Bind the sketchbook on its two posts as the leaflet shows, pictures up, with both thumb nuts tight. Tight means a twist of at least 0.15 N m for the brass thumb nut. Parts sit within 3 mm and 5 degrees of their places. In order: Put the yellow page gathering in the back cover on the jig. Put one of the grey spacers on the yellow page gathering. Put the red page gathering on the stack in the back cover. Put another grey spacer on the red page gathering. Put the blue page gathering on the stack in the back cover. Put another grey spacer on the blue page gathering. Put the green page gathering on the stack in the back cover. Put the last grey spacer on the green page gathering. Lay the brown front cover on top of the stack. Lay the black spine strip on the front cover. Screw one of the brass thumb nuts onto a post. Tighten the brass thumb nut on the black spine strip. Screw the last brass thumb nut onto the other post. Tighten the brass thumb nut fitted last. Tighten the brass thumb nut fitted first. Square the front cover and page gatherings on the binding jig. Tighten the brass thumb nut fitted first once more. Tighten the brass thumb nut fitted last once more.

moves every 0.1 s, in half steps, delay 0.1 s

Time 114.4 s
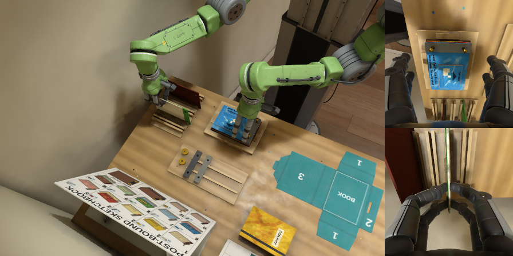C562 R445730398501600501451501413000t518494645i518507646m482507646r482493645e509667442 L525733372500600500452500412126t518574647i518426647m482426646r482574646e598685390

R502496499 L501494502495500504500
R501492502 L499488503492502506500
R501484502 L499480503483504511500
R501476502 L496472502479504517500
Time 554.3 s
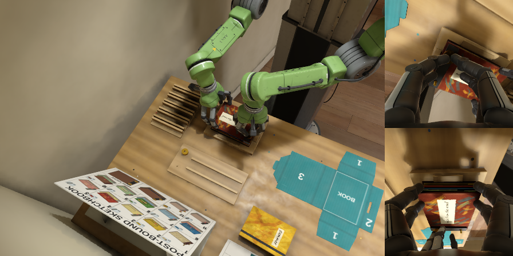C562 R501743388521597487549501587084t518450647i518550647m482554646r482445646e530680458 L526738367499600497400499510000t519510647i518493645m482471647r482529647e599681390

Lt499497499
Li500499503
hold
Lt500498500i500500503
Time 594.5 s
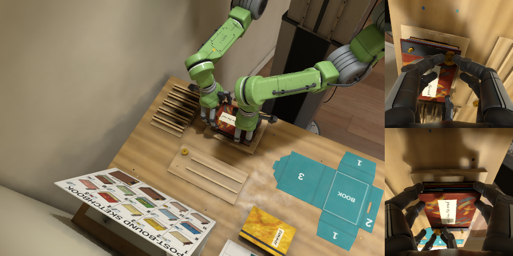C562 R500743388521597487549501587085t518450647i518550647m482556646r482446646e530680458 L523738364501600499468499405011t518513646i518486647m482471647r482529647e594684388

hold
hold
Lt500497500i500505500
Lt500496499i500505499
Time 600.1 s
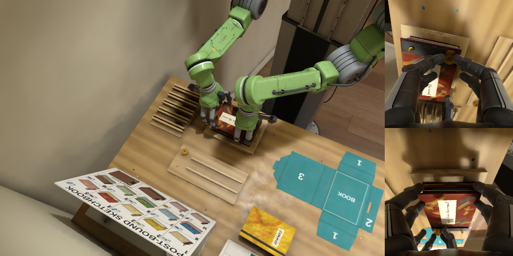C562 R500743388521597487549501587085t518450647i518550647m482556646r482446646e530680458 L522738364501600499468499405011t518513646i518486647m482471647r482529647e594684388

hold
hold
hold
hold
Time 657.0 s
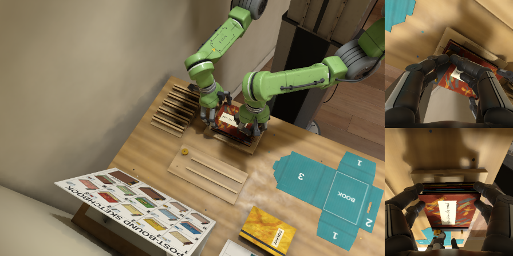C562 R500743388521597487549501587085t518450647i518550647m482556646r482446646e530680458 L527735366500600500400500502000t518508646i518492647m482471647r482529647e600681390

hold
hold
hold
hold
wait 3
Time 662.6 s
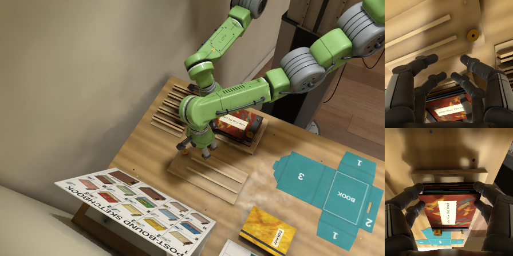C562 R500743388521597487549501587085t518450647i518550647m482556646r482446646e530679458 L482741353501600500440500580037t518526646i518474647m482489647r482512647e557670376

L448520515501524502500
L470524510499514503500
L484524504500508504500
L488520503502506504500
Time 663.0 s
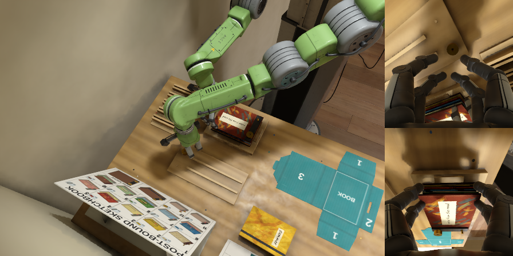C562 R500743388521597487549501587085t518450647i518550647m482556646r482446646e530679458 L473745356501600500452500588037t518526646i518474647m482489647r482512647e545662375

L494514502501504502500
L498510501
hold
L500500500501502502500
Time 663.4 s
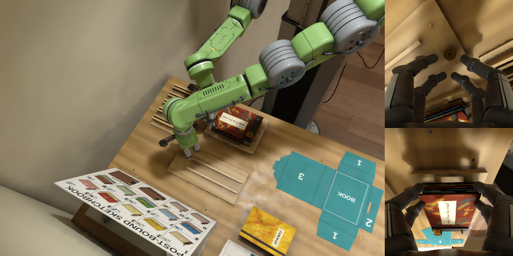C562 R500743388521597487549501587085t518450647i518550647m482555646r482446646e530679458 L471748356500600500455500589037t518526646i518474647m482489647r482512647e542660375

hold
hold
hold
hold
L504498498
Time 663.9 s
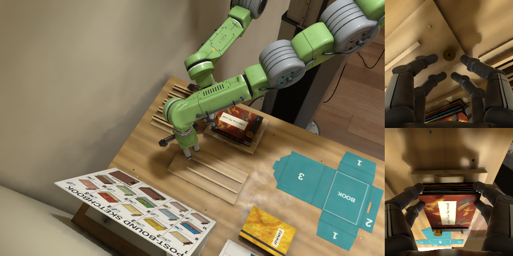C562 R500743388521597487549501587085t518450647i518550647m482556646r482446646e530679458 L471748356499600501455499590037t518526646i518474647m482489647r482512647e542660375

hold
L504498500
hold
hold
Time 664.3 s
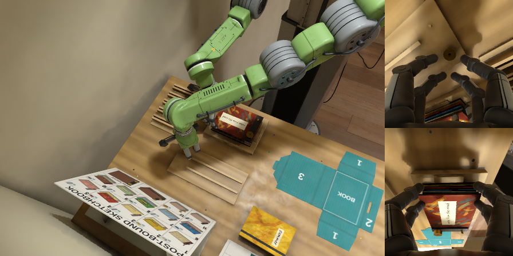C562 R500744388521597487549501587085t518450647i518550647m482556646r482446646e530679458 L471748356500600501455499589037t518526646i518474647m482489647r482512647e542661375

L502498499
hold
hold
hold
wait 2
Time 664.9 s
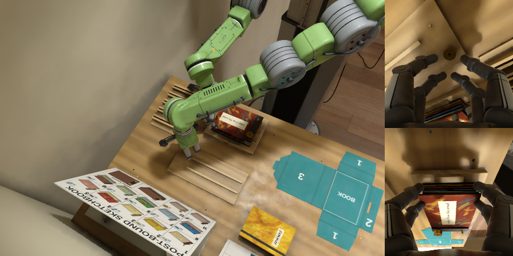C562 R500743388521597487549501587085t518450647i518550647m482556646r482446646e530679458 L471748356500600501455499590037t518526646i518474647m482489647r482512647e542661375

hold
hold
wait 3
L502500499
L502504499
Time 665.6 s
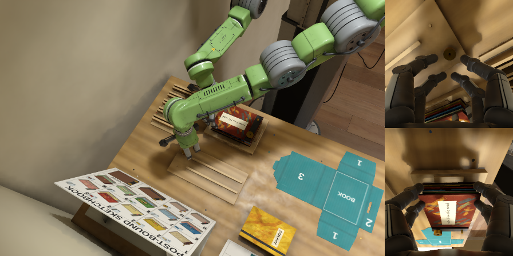C562 R500743388521597487549501587085t518450647i518550647m482556646r482446646e530679458 L471748356500600501455499590037t518526646i518474647m482489647r482512647e542661375

L502508499
L504512500
L504512500
L503514501
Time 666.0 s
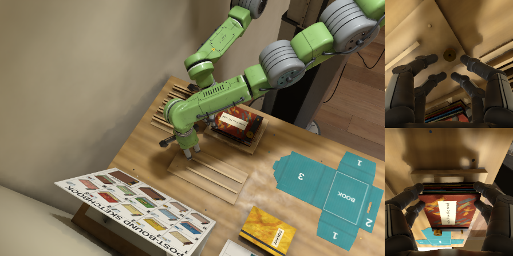C562 R500743388521597487549501587085t518450647i518550647m482556646r482446646e530679458 L471750356500600501455499590037t518526646i518474647m482489647r482512647e542660375

L502514499
L502512499
L502510499
L500504500
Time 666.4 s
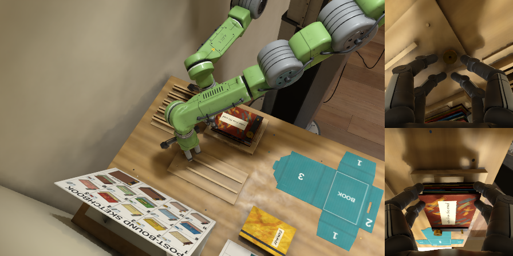C562 R500743388521597487549501587085t518450647i518550647m482556646r482446646e530679458 L472753356500600501455499590037t518526646i518474647m482489647r482512647e540660374

L503504501
hold
hold
hold
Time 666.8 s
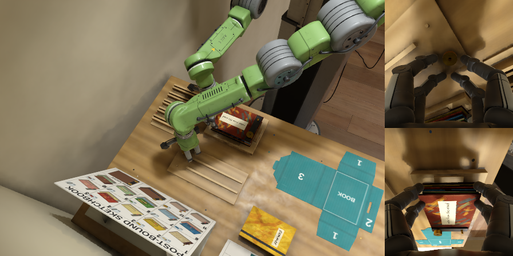C562 R500743388521597487549501587085t518450647i518550647m482556646r482446646e530679458 L471753356499600501455499589037t518526646i518474647m482489647r482512647e539659374

hold
L503500501500500500500
hold
hold
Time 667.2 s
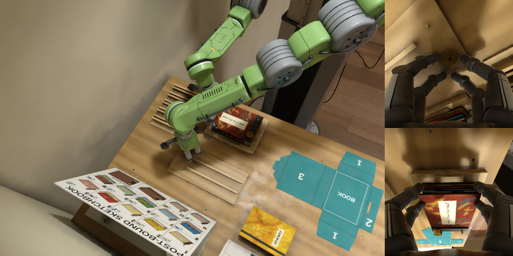C562 R500743388521597487549501587085t518450647i518550647m482556646r482446646e530679458 L471753356500600500455499589037t518526646i518473647m482489647r482512647e540659374

hold
hold
hold
hold
hold
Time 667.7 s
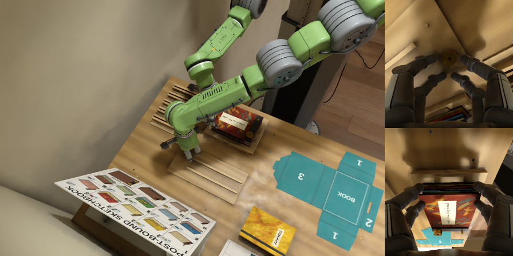C562 R500743388521597487549501587085t518450647i518550647m482556646r482446646e530679458 L471753356500600500455500589037t518526646i518473647m482489647r482512647e540659374

hold
Lt500493500i500507500
Lt500488500i500512500
hold
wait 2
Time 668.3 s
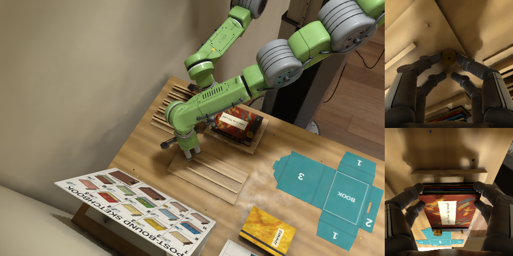C562 R500743388521597487549501587085t518450647i518550647m482556646r482446646e530679458 L471753356499600500455499589020t518518647i518481647m482489647r482512647e540659374

L504502498
hold
hold
hold
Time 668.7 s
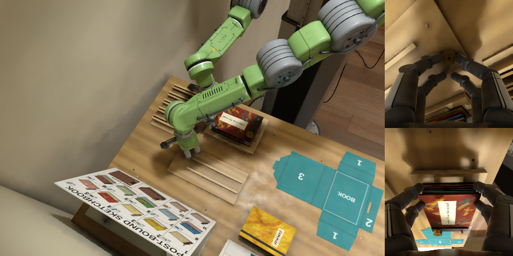C562 R500743388521597487549501587085t518450647i518550647m482556646r482446646e530679458 L471753356499600500455499589019t518517647i518482647m482489647r482512647e540659374

hold
hold
hold
hold
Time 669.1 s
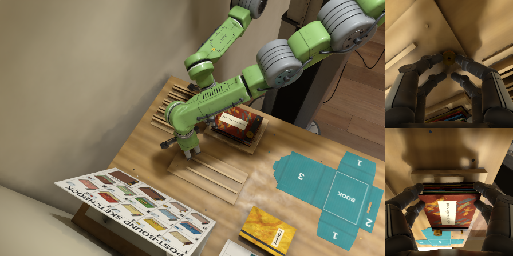C562 R500743388521597487549501587085t518450647i518550647m482556646r482446646e530679458 L471753356499600500455499589019t518517647i518482647m482489647r482512647e540659374

hold
hold
L504500500
L503496501
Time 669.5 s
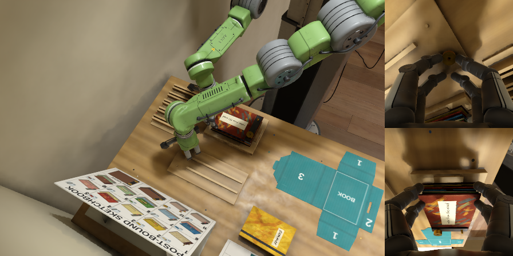C562 R500743388521597487549501587085t518450647i518550647m482556646r482446646e530679458 L471753356499600500455499589019t518517647i518482647m482489647r482512647e540659374

L503494501
L500492500
L502488499
L502486499
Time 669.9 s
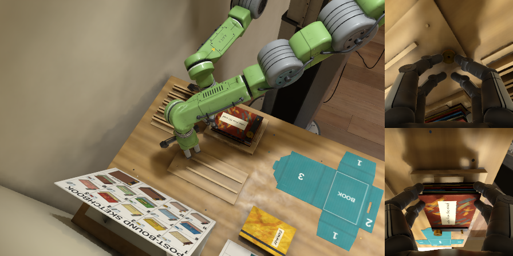C562 R500743388521597487549501587085t518450647i518550647m482555646r482446646e530679458 L471751356499600500455499589016t518516647i518483647m482489647r482512647e540660374

L502484499
L500482500
L503488501
hold
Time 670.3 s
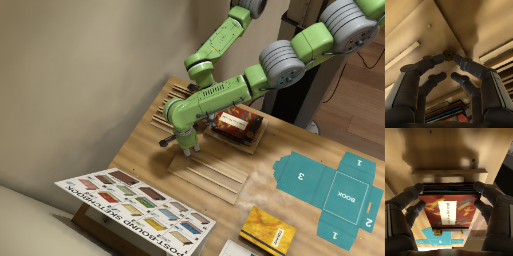C562 R500743388521597487549501587085t518450647i518550647m482556646r482446646e530679458 L471749356499600501455499589013t518515647i518485647m482489647r482512647e542661375

hold
L502498499
hold
hold
hold
